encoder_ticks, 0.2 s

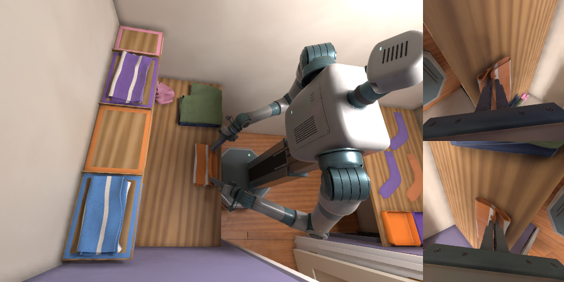R joints -24 11 -22 115 17 -43 97, 374 -49 37, 56 47 -68, -77 0 -64, 4. L joints -27 20 -15 116 31 -41 91, 373 141 37, 56 -47 -68, 77 -1 64, 11. Torso joints 939. Base. Camera 584 338 1202, -16 -35 -92, -98 -1 17
1773,2178,1794,3355,2240,1554,3157,4,1746,2279,1877,3366,2401,1585,3084,11,939,0,0,2048

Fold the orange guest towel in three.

1798,2174,1799,3372,2256,1454,3188,17,1773,2276,1883,3382,2405,1485,3127,16,939,0,0,2048
